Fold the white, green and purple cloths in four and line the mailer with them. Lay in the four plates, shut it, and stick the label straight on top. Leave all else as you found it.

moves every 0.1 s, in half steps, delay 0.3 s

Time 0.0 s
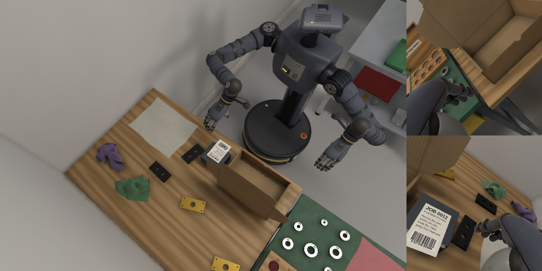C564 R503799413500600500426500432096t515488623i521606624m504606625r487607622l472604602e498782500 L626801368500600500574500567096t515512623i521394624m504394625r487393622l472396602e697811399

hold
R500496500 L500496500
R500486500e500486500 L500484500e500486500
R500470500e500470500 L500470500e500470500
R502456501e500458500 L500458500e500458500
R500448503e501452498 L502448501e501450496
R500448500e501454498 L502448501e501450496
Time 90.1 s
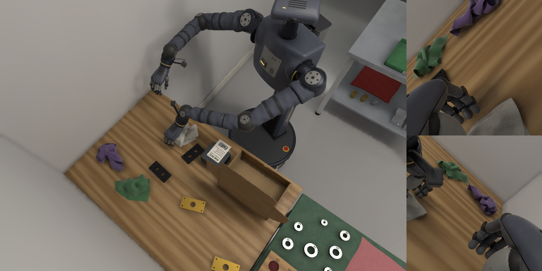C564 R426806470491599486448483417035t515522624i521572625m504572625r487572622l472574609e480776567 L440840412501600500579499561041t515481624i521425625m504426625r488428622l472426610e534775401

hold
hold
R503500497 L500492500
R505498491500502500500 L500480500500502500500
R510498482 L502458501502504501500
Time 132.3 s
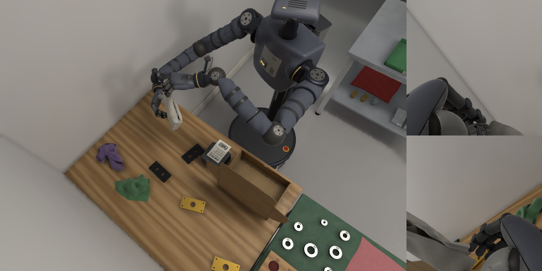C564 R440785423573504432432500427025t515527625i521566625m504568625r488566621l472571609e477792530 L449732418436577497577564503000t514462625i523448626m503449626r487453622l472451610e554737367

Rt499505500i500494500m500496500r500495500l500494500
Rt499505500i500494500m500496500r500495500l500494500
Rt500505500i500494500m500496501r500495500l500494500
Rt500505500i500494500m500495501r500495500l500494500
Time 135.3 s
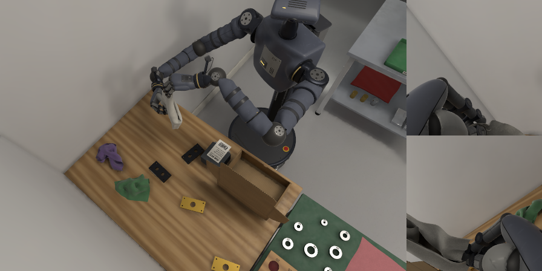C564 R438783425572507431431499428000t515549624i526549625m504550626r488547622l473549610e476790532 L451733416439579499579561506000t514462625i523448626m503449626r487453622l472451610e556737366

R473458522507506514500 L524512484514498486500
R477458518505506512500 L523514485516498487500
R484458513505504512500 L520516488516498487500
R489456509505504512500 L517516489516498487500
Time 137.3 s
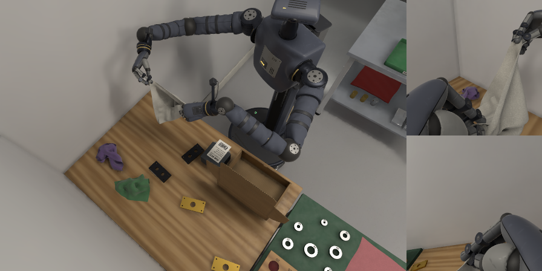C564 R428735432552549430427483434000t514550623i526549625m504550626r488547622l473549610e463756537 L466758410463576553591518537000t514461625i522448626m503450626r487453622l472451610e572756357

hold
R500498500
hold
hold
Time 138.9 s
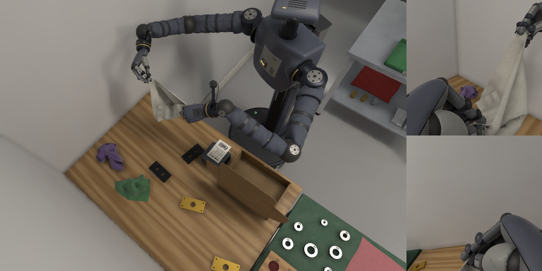C564 R428734432552549430427483434000t514550623i526549625m504550626r488547622l473549610e463755537 L466759410463575554591518538000t515460625i523448626m503451626r487453622l472451610e573757356

L520528504505502507500t501528500i500477499m500478500r501473500l501477499
L518530507505504507500t500525501m501485500r501486498
L514534509505504507500t500511500i500490499m501492500r501493498l502491498
L512536508504504508500t500503500m500495500
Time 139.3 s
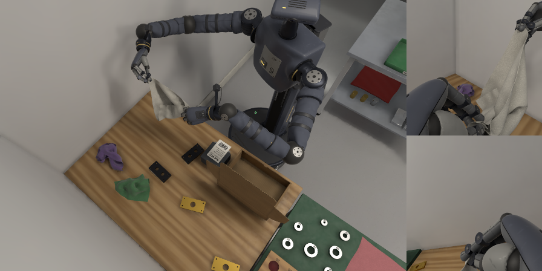C564 R428734432552549430427483434000t514550623i526549625m504550626r488547622l473549610e463755537 L470763410462571558591519537021t515469624i521435627m503432626r486431624l470431611e579761355

L510540506502504510500i500498500
L509542505501504508500
L508544506499506507500
L508546506496506507500
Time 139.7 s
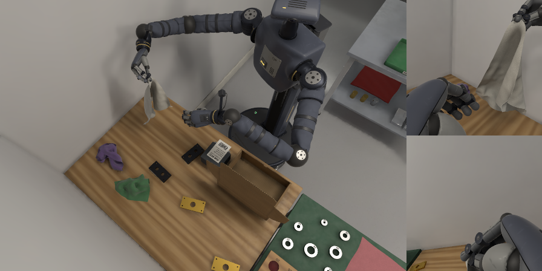C564 R428734432552549430427483434000t514550623i526549625m504550626r488547622l473549610e463755537 L473770412459568561591523535050t515486624i521421626m504421625r487420622l473419609e584768355

L505548507495504509500
L505546507494504508500
L502536504495504506500
L500524500496502505500
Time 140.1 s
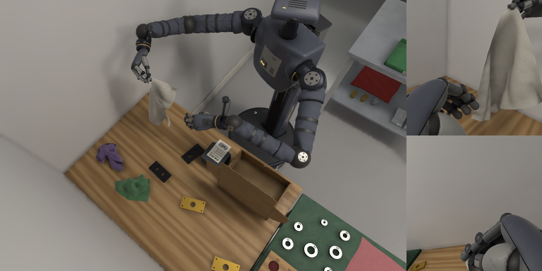C564 R428734432552549430427483434000t514550623i526549625m504550626r488547622l473549610e463755537 L474780413458566562591529531051t515486624i521421626m504420625r487420621l473418609e588774356

L500512500497500503500
hold
hold
hold
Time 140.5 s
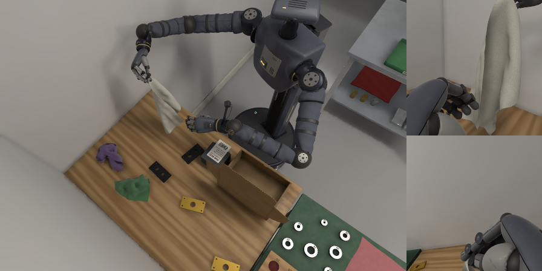C564 R428734432552549430427483434000t514550623i526549625m504550626r488547622l473549610e463755537 L474787413456566561590534528051t515486624i521421626m504420625r487420621l473418609e590777357

hold
hold
hold
hold
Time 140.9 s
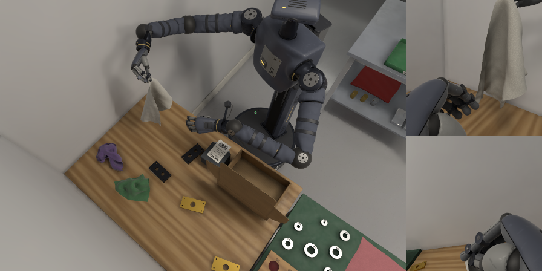C564 R428734432552549430427483434000t514550623i526549625m504550626r488547622l473549610e463755537 L474787414456566560590534528051t515486624i521421626m504420625r487420621l473418609e590777357

hold
hold
hold
hold
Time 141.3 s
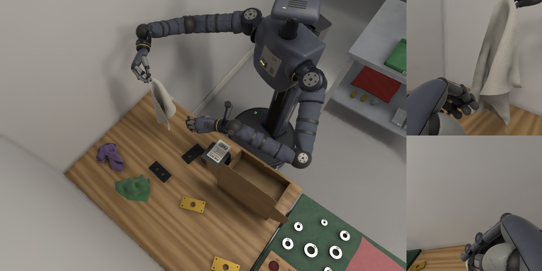C564 R428734432552549430427483434000t514550623i526549625m504550626r488547622l473549610e463755537 L474787414456566560590534528051t515486624i521421626m504420625r487420621l473418609e589777357

hold
hold
hold
hold
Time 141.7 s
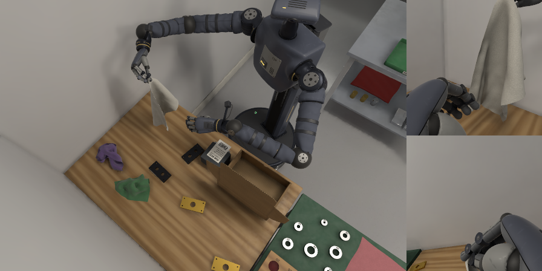C564 R428734432552549430427483434000t514550623i526549625m504550626r488547622l473549610e463755537 L474787414456566560590534528051t515486624i521421626m504420625r487420621l473418609e589777357

hold
hold
hold
hold
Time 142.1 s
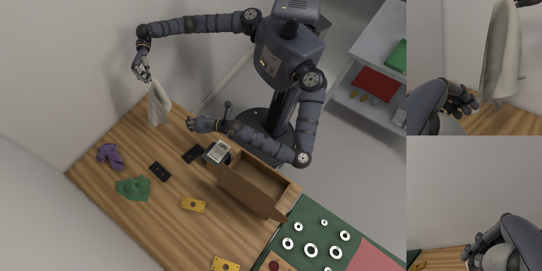C564 R428734432552549430427483434000t514550623i526549625m504550626r488547622l473549610e463755537 L474787414456566560590534528051t515486624i521421626m504420625r487420621l473418609e589777357

hold
hold
hold
hold
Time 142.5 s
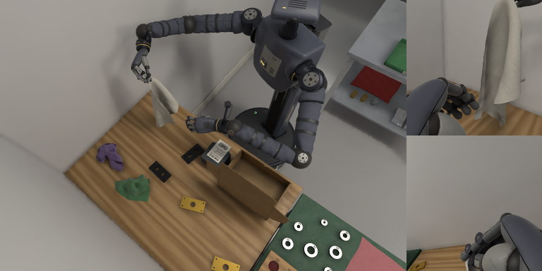C564 R428734432552549430427483434000t514550623i526549625m504550626r488547622l473549610e463755537 L474787414456566560590534528051t515486624i521421626m504420625r487420621l473418609e590777357

hold
hold
hold
hold
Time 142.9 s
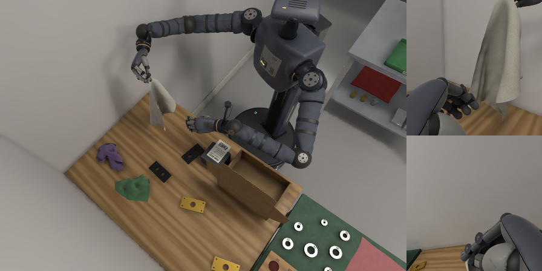C564 R428734432552549430427483434000t514550623i526549625m504550626r488547622l473549610e463755537 L474787414456566560590534528051t515486624i521421626m504420625r487420621l473418609e590777357

hold
hold
hold
hold
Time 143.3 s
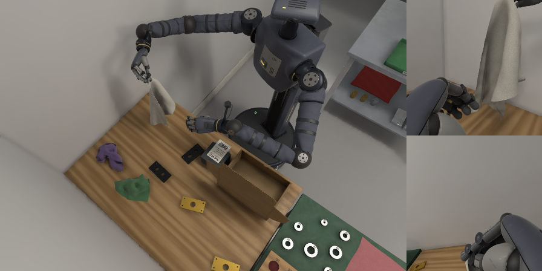C564 R428734432552549430427483434000t514550623i526549625m504550626r488547622l473549610e463755537 L474787414456566560590534528051t515486624i521421626m504420625r487420621l473418609e590777357

hold
hold
hold
hold
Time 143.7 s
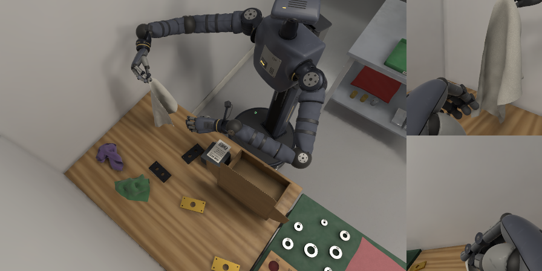C564 R428734432552549430427483434000t514550623i526549625m504550626r488547622l473549610e463755537 L474787414456566560590534528051t515486624i521421626m504420625r487420621l473418609e590777357

hold
hold
hold
hold
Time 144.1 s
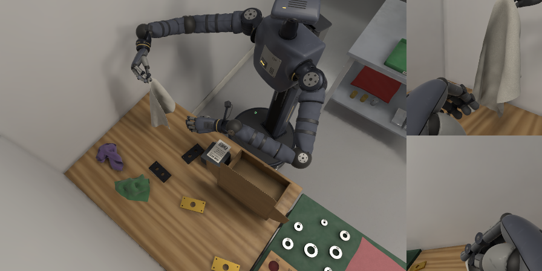C564 R428734432552549430427483434000t514550623i526549625m504550626r488547622l473549610e463755537 L474787414456566560590534528051t515486624i521421626m504420625r487420621l473418609e590777357

hold
hold
hold
hold
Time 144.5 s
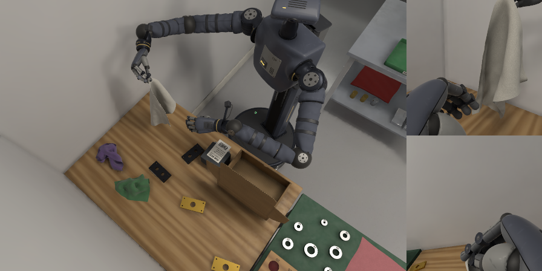C564 R428734432552549430427483434000t514550623i526549625m504550626r488547622l473549610e463755537 L474787414456566560590534528051t515486624i521421626m504420625r487420621l473418609e590777357

hold
hold
hold
hold
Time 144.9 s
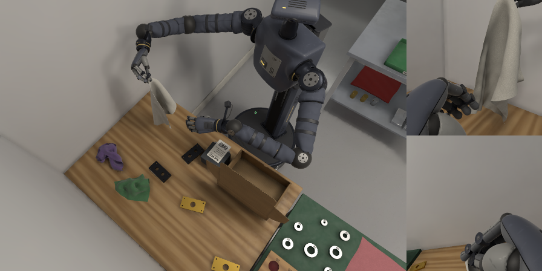C564 R428734432552549430427483434000t514550623i526549625m504550626r488547622l473549610e463755537 L474787414456566560590534528051t515486624i521421626m504420625r487420621l473418609e590777357

hold
hold
hold
hold
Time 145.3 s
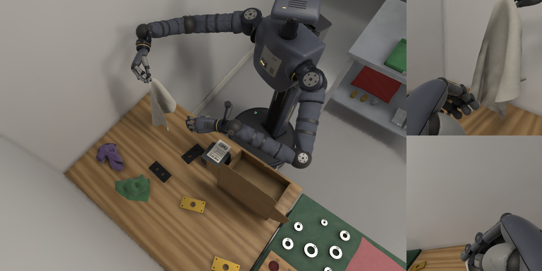C564 R428734432552549430427483434000t514550623i526549625m504550626r488547622l473549610e463755537 L474787414456566560590534528051t515486624i521421626m504420625r487420621l473418609e590777357

hold
hold
hold
hold
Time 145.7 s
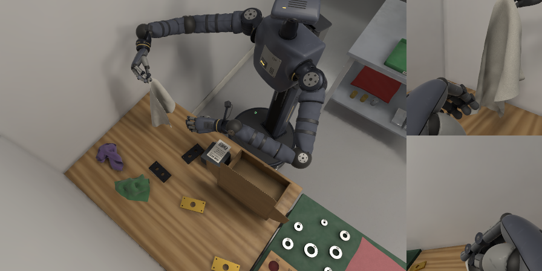C564 R428734432552549430427483434000t514550623i526549625m504550626r488547622l473549610e463755537 L474787414456566560590534528051t515486624i521421626m504420625r487420621l473418609e590777357

hold
hold
hold
hold
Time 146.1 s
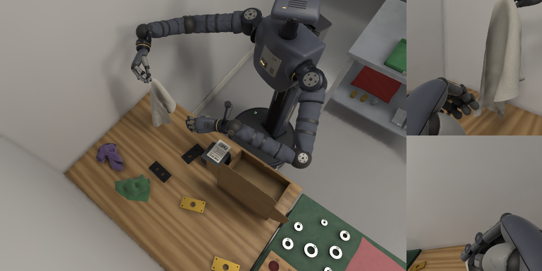C564 R428734432552549430427483434000t514550623i526549625m504550626r488547622l473549610e463755537 L474787414456566560590534528051t515486624i521421626m504420625r487420621l473418609e590777357

hold
hold
hold
hold
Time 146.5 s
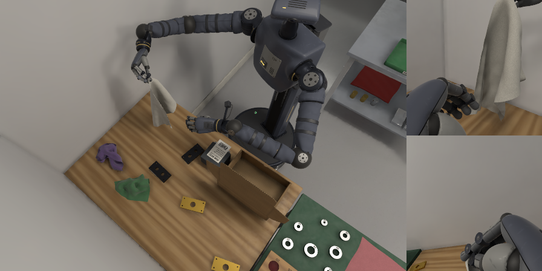C564 R428734432552549430427483434000t514550623i526549625m504550626r488547622l473549610e463755537 L474787414456566560590534528051t515486624i521421626m504420625r487420621l473418609e590777357

hold
hold
hold
hold
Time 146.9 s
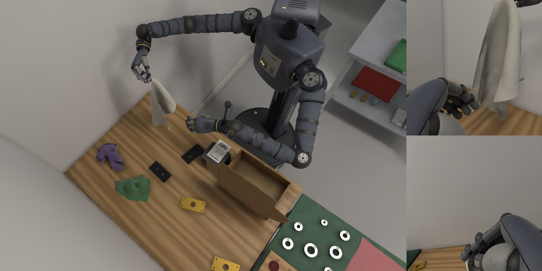C564 R428734432552549430427483434000t514550623i526549625m504550626r488547622l473549610e463755537 L474787414456566560590534528051t515486624i521421626m504420625r487420621l473418609e590777357

hold
hold
hold
hold
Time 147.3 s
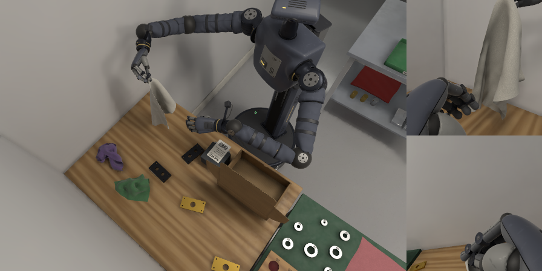C564 R428734432552549430427483434000t514550623i526549625m504550626r488547622l473549610e463755537 L474787414456566560590534528051t515486624i521421626m504420625r487420621l473418609e590777357

hold
hold
hold
R502500501500502500500t503522490i494485494m500491496
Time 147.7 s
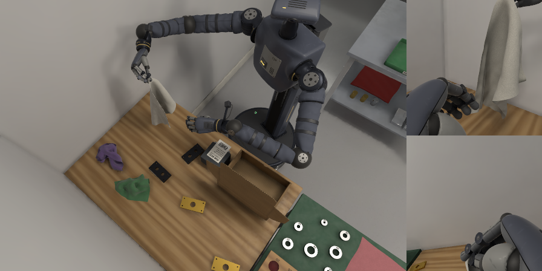C564 R428734432552549430427483434000t514550623i526549625m504550626r488547622l473549610e463755537 L474787414456566560590534528051t515486624i521421626m504420625r487420621l473418609e590777357

R502500501502504501500t504524488i494484493
R502498501502510501500t505525488i495482492
R500496500500516500500i499481491m503490495
R503498500500518500500
R502500501500518500500t506525487m502490495
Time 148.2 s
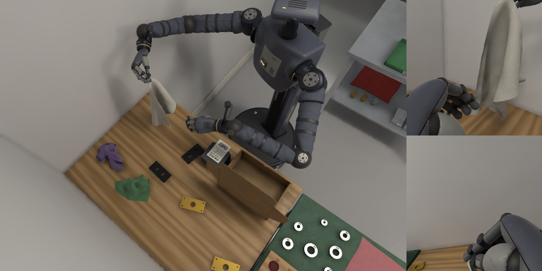C564 R428734432550550429426483435000t511550623i520551626m502551626r488547622l473549610e463755539 L474787413456566560590534528051t515486624i521421626m504420625r487420621l473418609e590777357

R500498500500518500500
R500498500500518500500
R503498500500518500500t507525488
R503498500500518500500
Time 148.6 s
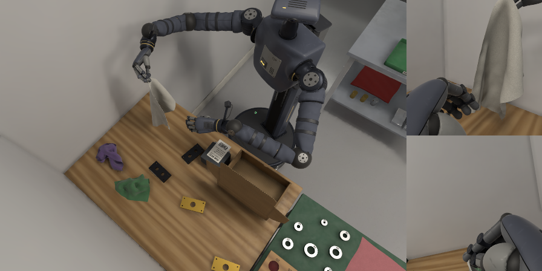C564 R428733432540549423418483446000t511551623i522551626m502551626r488547622l473549610e464754543 L474787414456566560590534528051t515486624i521421626m504420625r487420621l473418609e590777357

R503498500500518500500
R503498500500516500500
R503498500500516500500
R501498498500518500500e502490513
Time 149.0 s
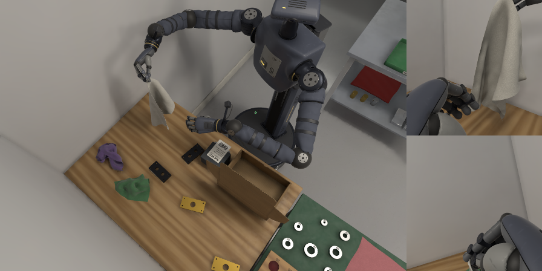C564 R428733432530550418411483457000t511551623i521551626m501551626r488547622l473549610e465752547 L474787414456566560590534528051t515486624i521421626m504420625r487420621l473418609e590777357

R501500498500518500500
R503498500500518500500
R503498500500518500500
R503498500500518500500
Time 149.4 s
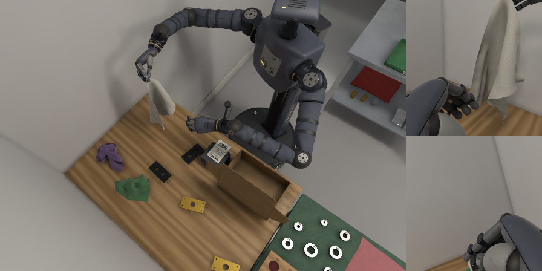C564 R428733432519549415406483469000t511551623i521551626m501551626r488547622l473549610e465751548 L474787413456566560590534528051t515486624i521421626m504420625r487420621l473418609e590777357

R503498500500518500500
R503498500500518500500
R501498498500518500500
R501498498500518500500
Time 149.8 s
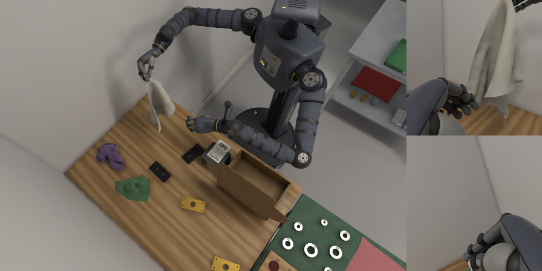C564 R428733432507549413403483482000t511551623i521551626m501551626r488547622l473549610e465751548 L474787414456566560590534528051t515486624i521421626m504420625r487420621l473418609e590777357

R503498497500518500500
R503498497500518500500
R503498497502518501500
R501498498502518501500e496492483
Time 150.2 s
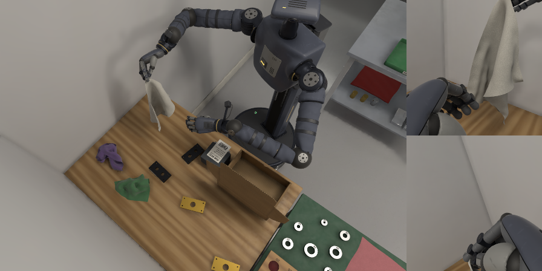C564 R428732431495549413402483496000t511551623i521551626m501551626r488547622l473549610e464751545 L474787414456566560590534528051t515486624i521421626m504420625r487420621l473418609e589777357

R501498498500518500500 Le501494496
R501498498500518500500
R503498497500518500500
R503500497500518500500
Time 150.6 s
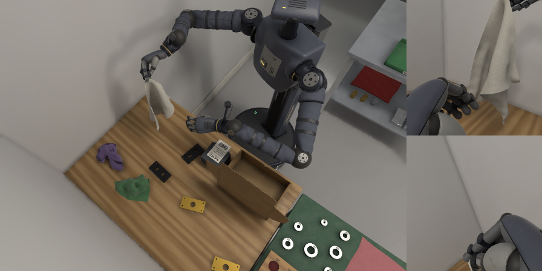C564 R427732431483549415402482509000t511552623i521551626m501551626r488547622l473549610e463750541 L474787414456566560590534528051t515486624i521421626m504420625r487420621l473418609e589777357

R501498498500518500500
R501498498500516500500
R501498498500512500500
R501498498500508500500
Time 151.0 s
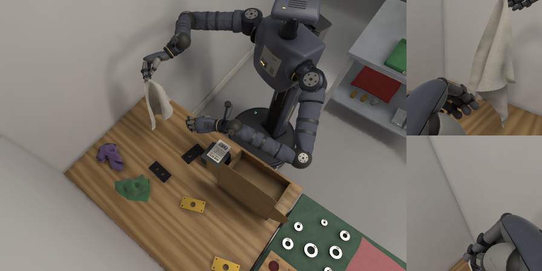C564 R427731431472549417404483522000t511552623i521550626m501551626r488547622l473549610e463749536 L474787413456566560590534528051t515486624i521421626m504420625r487420621l473418609e589776357

hold
hold
hold
hold
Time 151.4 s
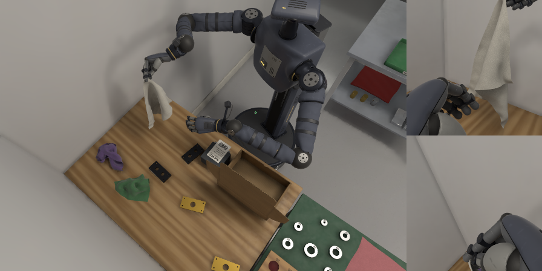C564 R427731430466549420406483530000t511552623i521550626m501551626r488547622l473549610e462749533 L474787413456566560590534528051t515486624i521421626m504420625r487420621l473418609e589776357

hold
hold
hold
hold
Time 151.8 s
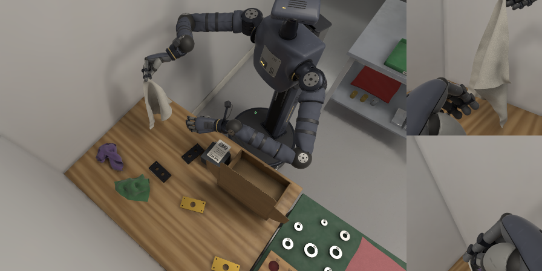C564 R427731430466549420406483530000t511552623i521550626m501551626r488547622l473549610e462749533 L474787414456566560590534528051t515486624i521421626m504420625r487420621l473418609e589776357

hold
hold
hold
hold
